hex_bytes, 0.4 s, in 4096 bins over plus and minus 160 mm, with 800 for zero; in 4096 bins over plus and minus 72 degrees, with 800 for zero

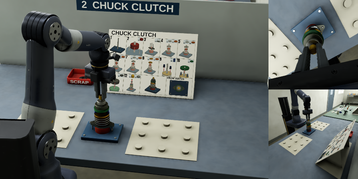R -132 837 1519, 0 100 0, 88 0 -48, 17. Base. Camera 1012, 0 47 88, 100 0 0

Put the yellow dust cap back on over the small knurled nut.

8087FA81B800800800EFB800800800
